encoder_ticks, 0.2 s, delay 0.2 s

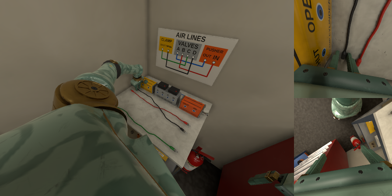R joints 104 36 -108 118 -115 90 -127, 389 -134 185, 0 0 -100, 0 100 0, 110. L joints 60 69 -87 42 115 -64 94, 379 711 15, 5 15 -99, -97 -23 -8, 24. Torso joints 407. Base. Head 59 45. Camera 87 70 586, 37 61 -70, 85 -52 0
3230,2461,822,3387,737,3077,605,110,2731,2834,1056,2527,3353,1316,3117,24,407,0,0,2048,2716,2557

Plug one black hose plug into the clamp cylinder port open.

3230,2460,822,3386,738,3077,605,110,2729,2827,1057,2516,3356,1316,3110,0,406,0,0,2048,2715,2557
